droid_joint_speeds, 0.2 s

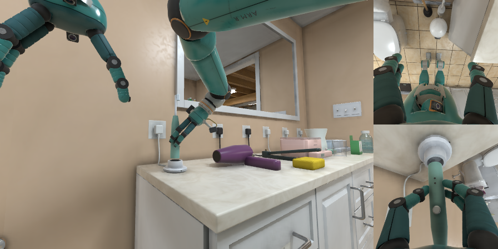R joints 141 20 129 80 101 90 -24, 657 -314 104, 43 51 -74, -76 65 1, 22, tips 0 -19 144, 12 20 146, -12 20 146. L joints 131 39 -62 91 -72 107 -4, 439 -20 193, 0 0 -100, 0 -100 0, 126, tips 0 75 145, 12 -74 147, -12 -74 147. Torso joints 381. Camera 169 -47 123, 84 -54 7, -54 -84 0

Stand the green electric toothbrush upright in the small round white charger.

[-0.01, 0.00, 0.01, 0.02, 0.01, 0.00, -0.03, 0.94, 0.000, 0.000, 0.000, 0.000, 0.000, 0.000, 0.000, 0.000, 0.000, 0.00, 0.00, 0.00, 0.00, 0.00, 0.00, 0.00, 0.00, 0.000, 0.000, 0.000, 0.000, 0.000, 0.000, 0.000, 0.000, 0.000, 0.000]
